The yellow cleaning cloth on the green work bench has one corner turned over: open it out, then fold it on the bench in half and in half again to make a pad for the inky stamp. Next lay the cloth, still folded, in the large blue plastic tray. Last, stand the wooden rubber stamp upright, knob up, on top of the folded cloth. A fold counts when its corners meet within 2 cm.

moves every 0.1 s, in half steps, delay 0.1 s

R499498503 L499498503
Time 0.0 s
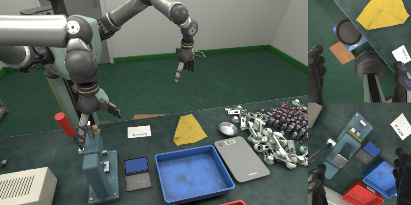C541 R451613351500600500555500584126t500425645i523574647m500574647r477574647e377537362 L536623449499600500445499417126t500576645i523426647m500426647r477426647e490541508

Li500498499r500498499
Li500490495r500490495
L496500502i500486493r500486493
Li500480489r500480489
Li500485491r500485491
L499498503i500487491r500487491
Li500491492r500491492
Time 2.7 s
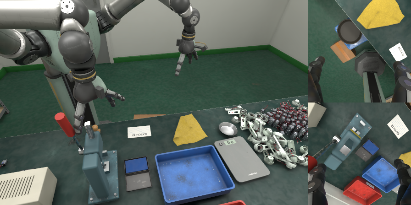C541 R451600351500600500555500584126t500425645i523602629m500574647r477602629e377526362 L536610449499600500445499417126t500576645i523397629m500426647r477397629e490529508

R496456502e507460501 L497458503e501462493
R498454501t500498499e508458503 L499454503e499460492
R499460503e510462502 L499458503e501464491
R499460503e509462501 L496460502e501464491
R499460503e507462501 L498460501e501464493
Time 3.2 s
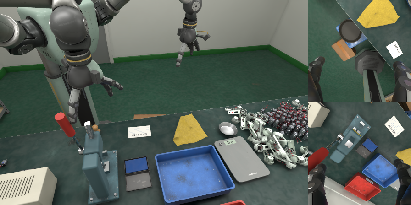C541 R451588351500600500555500584126t500425645i523602629m500574647r477602629e377514362 L536598449499600500445499417126t500576645i523397629m500426647r477397629e490517508

R498456501e507460501 L499458503e501462493
R496456502e507460501 L497456503e501462493
R497458503e507462501 L497458503e501462493
R499458503e507462501 L497460503e501464491
R499458503e509460501 L499458503e501464491
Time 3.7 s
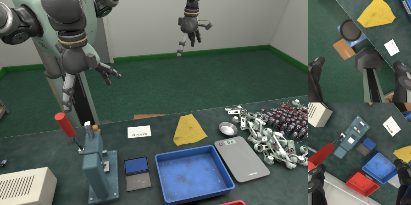C541 R451577351500600500555500584126t500424645i523602629m500574647r477602629e377503362 L536587449499600500445499417126t500576645i523397629m500426647r477397629e490506508

R499456503e508458503 L498454501e501462491
R499458503e507460501 L496458502e501462491
R497458503e507462501 L497460503e501464493
R496456502e507460501 L499458503e501462491
R498458501e507460501 L499458503e501462491
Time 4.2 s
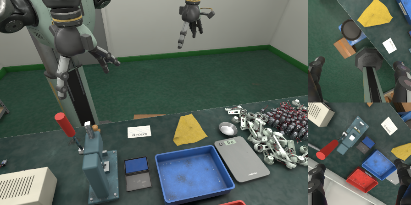C541 R451566351500600500555500584126t500424645i523603629m500574647r477603629e377491362 L536575449499600500445499417126t500576645i523397629m500426647r477397629e490495508

R499458503e509460501 L497458503e501462493
R499464503e508464499 L497462503e502464495
R497472503e507470497 L497472503e504470494
R497482503e507482497 L498484501e503484492
L498494501
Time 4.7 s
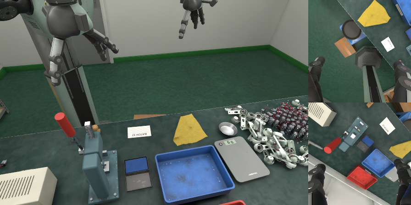C541 R451556351500600500555500584126t500424645i523603629m500574647r477603629e377480362 L536565449499600500445499416126t500576645i523397629m500426647r477397629e490484509

hold
hold
hold
hold
hold
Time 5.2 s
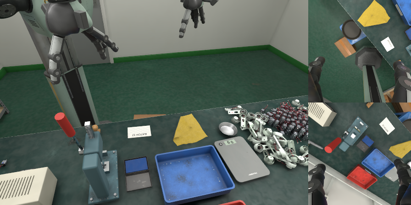C541 R451555351500600500555500584126t500424645i523603629m500574647r477603629e377480362 L536565449499600500445499417126t500576645i523397629m500426647r477397629e490483508

R496496500
R492494497
R487492495
R482490492501498497500
R476488488503496497500
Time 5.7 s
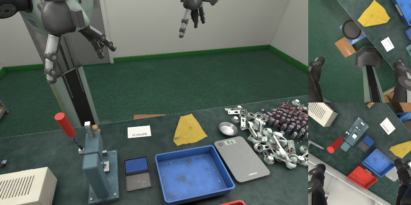C541 R449554350500600500555500584126t500424645i523603629m500574647r477603629e376479361 L537565449499600500445499417126t500576645i523397629m500426647r477397629e490483508

R470484486503496497500e478492500
R465482484503498497500e472490501
R460482482503496497500e465494499
R456482482504494494500e460496497
R451480481506494493500e454498498
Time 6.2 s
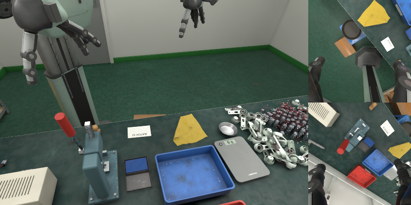C541 R441550345504600503551495586126t500424645i523603629m500574647r477603629e366478360 L536565449499600500445499417126t500576645i523397629m500426647r477397629e490483508

R447482483508494492500e453500496
R444484484510492492500e446504496
R441486488511490489500e442506496
R440490492510488487500e438512496
R442494496512486486500e438518498
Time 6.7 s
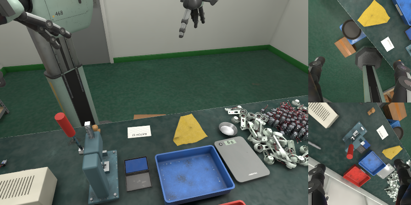C541 R426546340513598512543483589126t500424645i523603629m500574647r477603629e349479359 L536565449499600500445499417126t500576645i523397629m500426647r477397629e490483508

R442496502513484484500e436522498
R448500504514484481500e436528496
R456506508514482477500e438536496
R463510509513480473500e440542497
R472512512514480470500e442550496
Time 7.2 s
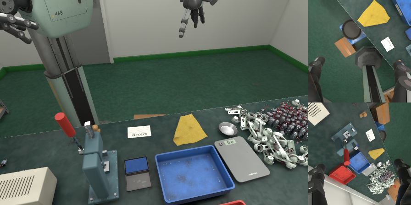C541 R412547340528592528523465591126t500424645i523603629m500574647r477603629e329487358 L536565449499600500445499417126t500576645i523397629m500426647r477397629e490483508

R481514517513478469500e449556493
R490516524511476465500e454562493
R500516530512474460500e460568493
R510518539511470459500e469578489
R518516542509472459500e482578488
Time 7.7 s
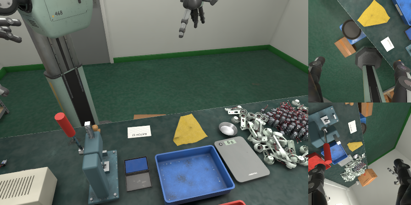C541 R410551346548574547487452587126t500424645i523603629m500574647r477603629e313505356 L536565449499600500445499417126t500576645i523397629m500426647r477397629e490483508

R526516541511476463500e490574487
R532516536513484469500e503574486
R536524528515492479500
R542526522514500488500e521570483
R548530521516504496500e535574481
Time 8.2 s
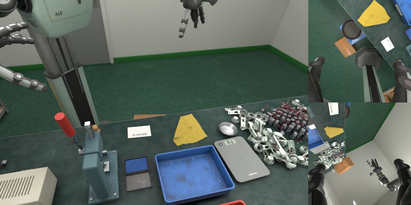C541 R419556354557552563461450577126t500424645i523603629m500574647r477603629e312526353 L536565449499600500445500416126t500576645i523397629m500426647r477397629e490483508

R555526527516502498500e542560480
R564524534514498498500e555556481
R572522542512496502500e569552478
R575514549508494503500e575540477
R575510555506494504500e576528479
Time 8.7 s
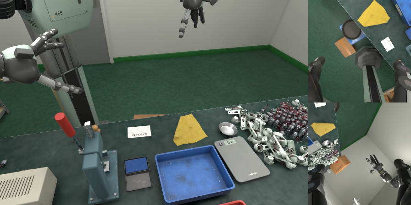C541 R436563362557543570459441569126t500424645i523603629m500574647r477603629e325542347 L536565448499600500445500416126t500576645i523397629m500426647r477397629e490483508

R575506560504492505500e581518481
R574504564500490506500e588508483
R572500568497490508500e588498487
R567498567492490508500e587486490
R561498568489488509500e588472493
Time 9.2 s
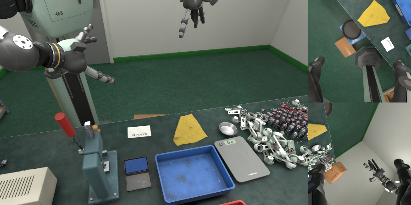C541 R457565379547545575457437565126t500424645i523603629m500574647r477603629e347545343 L536565448499600500445500417126t500576645i523397629m500426647r477397629e490483508

R556498568485490511500e586466499
R553496565482492510500e583460502
R546498559482492508500e576454505
R540500550480492508500e574448512
R536500544478494509500e572444516
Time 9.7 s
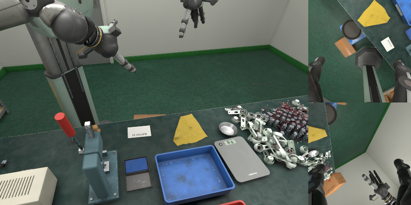C541 R472566395536560572456443570126t500424645i523603629m500574647r477603629e369535342 L536565449499600500445500417126t500576645i523397629m500426647r477397629e490483508

R534500540473496509500e568438517
R528500532473498507500e559440521 L497500503
R524498522474500506500e551440524
R521500515474502504500e543440525
R519498509472502505500e540436529
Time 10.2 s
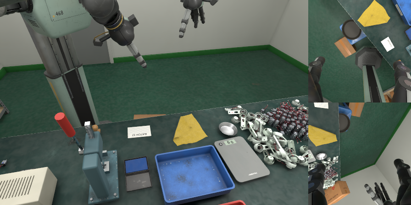C541 R480567403529578556458458580126t500424645i523603629m500574647r477603629e385519347 L536565449499600500445499417126t500576645i523397629m500426647r477397629e490483508

R517498504474502504500e537436532
R516496498475502502500e533444532
R514494492475504502500e528452530
R511494489477506501500e523454529
R510492487478506500500e519454529
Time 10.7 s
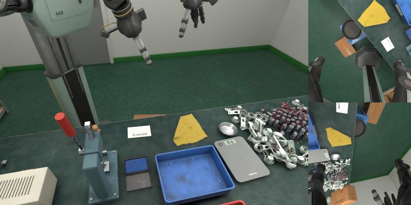C541 R485566402527590535461477589126t500424645i523603629m500574647r477603629e393503355 L537565449499600500445499417126t500576645i523397629m500426647r477397629e490483508

R507490486478504500500e517458530
R505490487480504500500e516466528
R505490487485504500500e512472523
R505490485487504499500e511474521
R504490488487504499500e510478520
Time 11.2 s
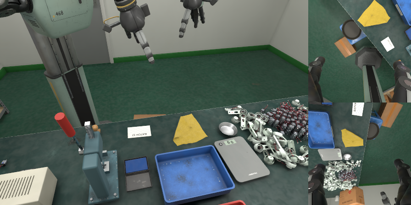C541 R488564398528594518465493593126t500424645i523603629m500574647r477603629e396492362 L536565449499600500445499417126t500576645i523397629m500426647r477397629e490483508

R501492491491502499500e509486516
R500492494493502499500e506490510
R498496496496502500500e506494508
hold
hold
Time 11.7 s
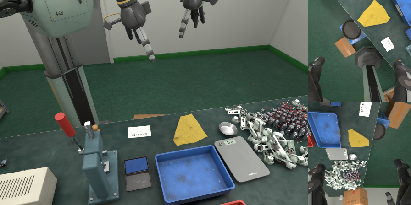C541 R489563395529595510467500594126t500424645i523603629m500574647r477603629e397488365 L536565449499600500445499417126t500576645i523397629m500426647r477397629e490483508

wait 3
R496498502
R494498502
hold
hold
Rt500501500 L497500499500498500500
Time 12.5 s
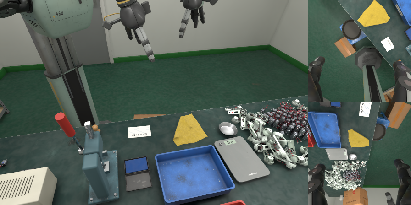C541 R489563395529595510467500594126t500424645i523603629m500574647r477603629e396488365 L536565449499600500445499417126t500576645i523397629m500426647r477397629e490483508

R496502502t500505500m500496500 L500508489499482503500t500496500m500504500
R496506502t500508500m500493500 L504516479497466508500t500493500m500507500
R497510499t500510500m500490500 L507520475496460510500t500490500m500510500
R497510499t500511500m500490500 L506520474498458510500t500489500m500510500e504528462
R498510501t500510500m500490500 L504520474497456508500t500491500m500511500e503524466
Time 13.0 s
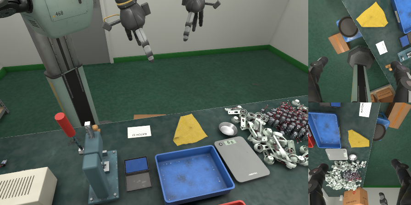C541 R489564395529595510467500594118t500431645i523603629m500567647r477603629e396489365 L538568445494600498464496407118t500569645i523397629m500433647r477397629e492488504

R497508503t500508500m500489500 L503518475497456508500t500492500m500511500e505530470
R495508504t500506500m500489500 L503518477495458509500t500494500m500511500
R497508503t500506500m500489500 L505520476495458509500t500494500m500511500
R498510501t500506500m500489500 L505520476497460508500t500494499m500511500e503532471
R498510501t500507500m500489500 L504522474498458510500t500493499m500511500e501528471
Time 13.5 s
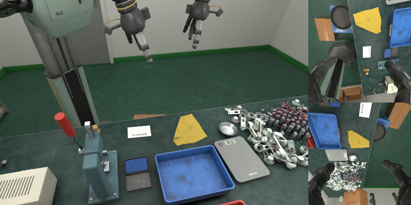C541 R489567396529595510467500594090t500443645i523603629m500551647r477603629e397490364 L540574437488599491505492400091t500558646i523397629m500449647r477397629e494495498

R497508499t500508500m500489500 L504520474495458509500t500492499m500511500e505530476
R496508502t500509500m500489500 L504520474495458509500t500491500m500512500e506538478
R497508503t500509500m500488500 L503520477497458508500t500491500m500512500e505536481
R498508501t500509500m500488500 L503518477497458508500t500491500m500505500e504530483
R498508501t500509500m500494500 L503518477495458509500t500491500m500505500e504530483
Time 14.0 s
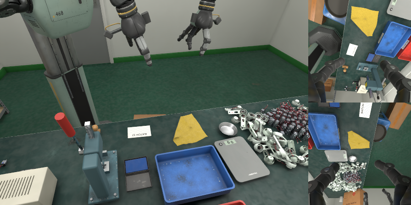C541 R489570395529595510467500594064t500453645i523603629m500535647r477603629e397491364 L542580430485597483544491411064t500548645i523397629m500466647r477397629e495502493

R496510502t500508499m500495499 L503520477495458509500t500491500e504534483
R496510502t500509499 L503520477497460508500t500490500e504536483
R496508502t500511500m500498500 L503520477497458508500t500499500m500502500e501534482
R498508501t500501500m500498500 L503520477495458509500t500496499i500501501m500508498r500501501e501530487
R496508502t500504499i500499501m500491498r500499501 L503520477495458509500t500499500i500500499m500501500r500500499e503528492
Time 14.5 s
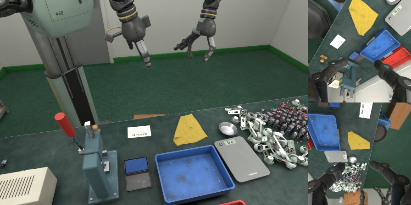C541 R489573395529595510467500594045t500464645i523603629m500527646r477603629e398493363 L544585422485595474576494436048t500536645i523397629m500471647r477397629e497510491

R497508503t500502500i500500501m500499500r500500501 L502520478495458509500t500495500m500499500e501526493
R497508503t500505500m500502500 L502520478498458510500t500495500i500499499r500499499e502526490
R498508501 L503518475497458508500t500497499i500498498m500503499r500498498e501530487
R498508501t500501500m500501500 L501518476497462508500t500497500m500499500e501528487
R498506501t500504499i500498502m500492498r500498502 L500512489498476505500i500496497r500496497
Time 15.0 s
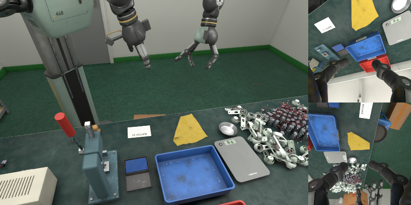C541 R489576396529595510467500594038t500469645i523603629m500525646r477603629e398494363 L547591415489593466596500471042t500532645i523400632m500472646r477400632e498517491

Rt500501500i500500499m500501500r500500499
Rt500503500i500500499m500498500r500500499 Li500497497r500497497
Rt500501500m500505501 L494496502i500499499r500499499
Ri500504496m500503501r500504496
Ri500504496r500504496
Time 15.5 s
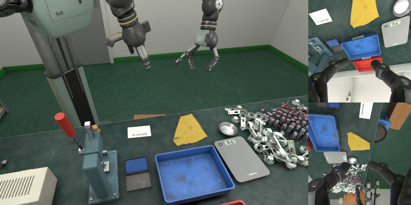C541 R489577396529595510467500594034t500472645i523599632m500523646r477599632e398494362 L547593413491593464598503481041t500531645i523397629m500471647r477397629e499518491

R498502501i500504496r500504496 L497504503
R498510501i500504496r500504496e505514502 L495510504e496518491
R496518502i500504496r500504496e503524503 L495518504e496526491
R496524502i500504496r500504496e503530503 L495526504e495532489
R498530501e505536502 L494530502e495538489
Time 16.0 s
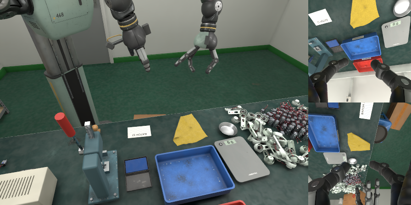C541 R489579395529595510467500594036t500472645i523599632m500526647r477599632e398497363 L547596413491593464598502481041t500531645i523397629m500471647r477397629e499521491

R498540501e505544502 L494540502e495546489
R498546501e506550500 L496548502e495552489
R498552501i500504496r500504496e506552500 L496552502e498554490
R498552501e506552500 L495552504e498554490
R497546503e506548500 L495546504e496550491
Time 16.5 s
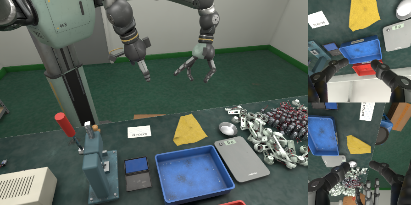C541 R489591395529595510467500594036t500472644i523599633m500526647r477599633e399509362 L547608413491593464598502481041t500531645i523397629m500471647r477397629e499532491

R497542503i500504496r500504496e504546500 L495542504e496548491
R496540502e505544502 L494540502e495548489
R498538501e505544502 L494540502e495548489
R498540501i500504496r500504496e505544502 L494542502e495548489
R498542501e504546500 L497542503e495548489
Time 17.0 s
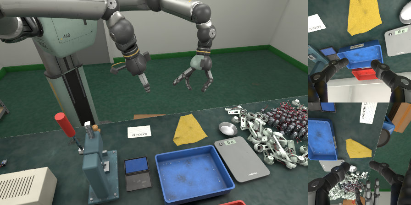C541 R489604395529595510467500594036t500472644i523598633m500526647r477598633e399521362 L547620413491593464598502481041t500531645i523397629m500471647r477397629e499545491

R498538501e504544500 L497538503e495546489
R496540502e504544500 L494540502e496546491
R496538502i500504496r500504496e505542502 L494540502e496544491
R498538501e505542502 L495538504e496544491
R498540501r500506494e505544502 L497538503e496546491
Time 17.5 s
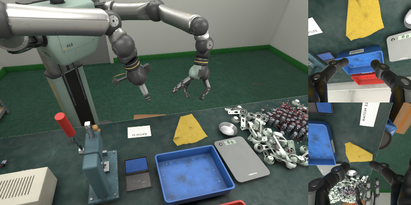C541 R488616395529595510467500594036t500472644i523598633m500526647r477598633e399532362 L547632413491593464598502481041t500531645i523397629m500471647r477397629e499556491

R499542503e504546500 L497542503e495548489
R499540503i500504496e504546500 L494540502e495548489
R498540501r500504496e504544500 L494540502e496546491
R496536502e503542501 L496536502e496544491
R496542502e504546500 L497542503e496548491
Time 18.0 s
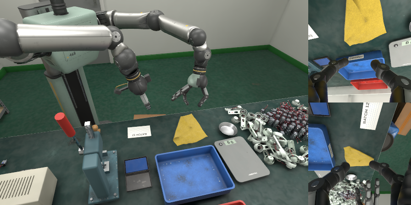C541 R489627395529595510467500594036t500472644i523598634m500526647r477599632e399544362 L547643413491593464598502481041t500531645i523397629m500471647r477397629e499568491

R498542501i500504496e505546502 L496542502e496548491
R498542501e505544502 L496542502e496548491
R498542501r500504496e504546500 L494542502e496548491
R498538501e504544500 L495538504e496546491
R498538501i500504497e504544500 L497540503e496546491
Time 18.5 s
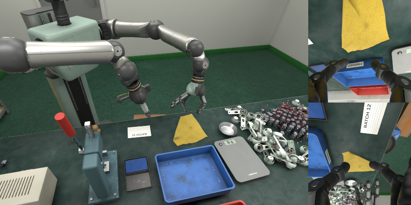C541 R489639395529595510467500594036t500472644i523597634m500526647r477598633e399556362 L547655413491593464598502481041t500531645i523397629m500471647r477397629e499580491

R498538501e505544502 L496540502e496546491
R498538501r500504496e503542503 L496538502e496544491
R498538501i500504496e503542503 L497536503e496546491
R497534503e503542503 L495534504e496544491
R499526503i500504497e503536503 L496526502e496536491
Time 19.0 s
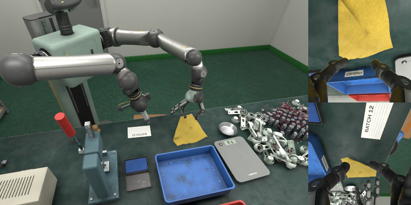C541 R489650395529595510467500594036t500472644i523600632m500526647r477598633e399567362 L547666413491593464598502481041t500531645i523397629m500471647r477397629e499591491

R498520501r500506494e503526501 L496518502e496528491
R498510501e504514500 L496510502
R496504502i500501499r500504496
Rr500504496
hold
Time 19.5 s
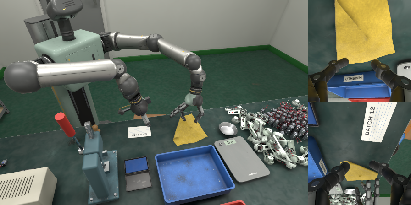C541 R489655395529595510467500594036t500472644i523603629m500526647r477599632e398572362 L547671413491593464598502481041t500531645i523397629m500471647r477397629e498596490

Rr500504496
hold
L495506504
L495530504498500501500
Rr500504496 L497554503
L497560503
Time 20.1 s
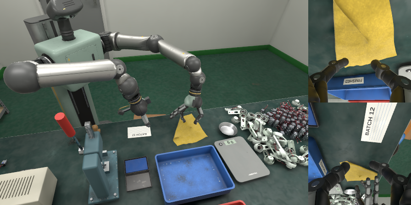C541 R488655395529595510467500594036t500472644i523602629m500526647r477598633e398573362 L547676413490593464598503481041t500531645i523397629m500471647r477397629e499598491

L497552503
L497536503
Rr500504496 L496520502
R498498501 L496512502
L496512502
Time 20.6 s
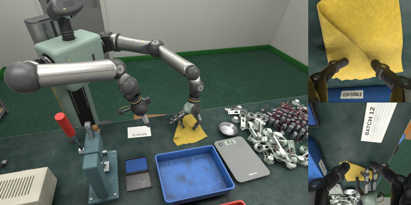C541 R488655396529595510467500594036t500472644i523602629m500526647r477598633e398573362 L547687413490593463598503481041t500530645i523397629m500471647r477397629e500605491

hold
Rr500504496
hold
Lt500502501
hold
L493502505
Rr500504496 L493496505t500499501m500502500
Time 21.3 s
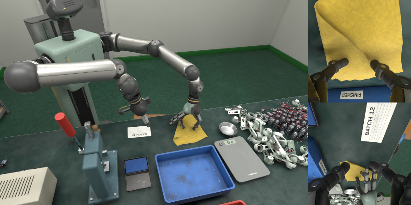C541 R488655395529595510467500594036t500472644i523602629m500526647r477597634e399573362 L547687413491593463598502481041t500530645i523397629m500471647r477397629e500606492

Lt500495500m500505500
hold
L496498502t500494500m500505500
Rr500504497 Lt500495500m500505500
Lt500495500m500505500
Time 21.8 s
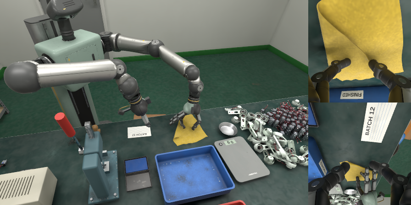C541 R489655395529595510467500594036t500472644i523602629m500526647r477597634e398573362 L547687413491593463598502481031t500525645i523397629m500476646r477397629e500605492

Lt500495500m500505500
Rr500504496 Lt500495500m500505500
Lt500495500m500505500
Rr500504497 Lt500495500m500505500
Lt500495500m500505500
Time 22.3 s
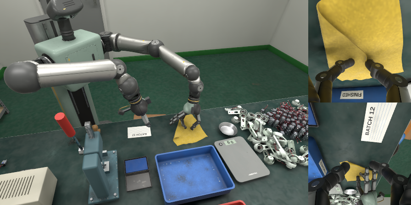C541 R489655395529595510467500594036t500472644i523602629m500526647r477599632e398573362 L547687413491593463598503481017t500519645i523397629m500484647r477397629e500605491

Lt500495500m500505500
Rr500501499 Lt500495500m500505500
Lt500495500m500505500
Lt500495500m500505500
Lt500495500m500505500
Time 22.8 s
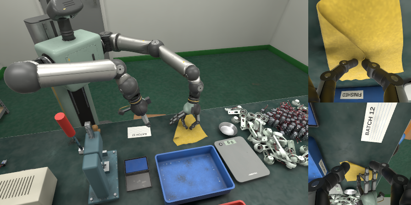C541 R489655395529595510467500594036t500472644i523602629m500526647r477602629e398573362 L547687413490593463598503481004t500512645i523397629m500490647r477397629e500605491

Lt500495500m500505500
L497498503t500495500m500505500
Lt500494500m500506500
Lt500494499m500506499
Lt500497499m500505498
L496502502t500492496i500503502m500512494r500503502
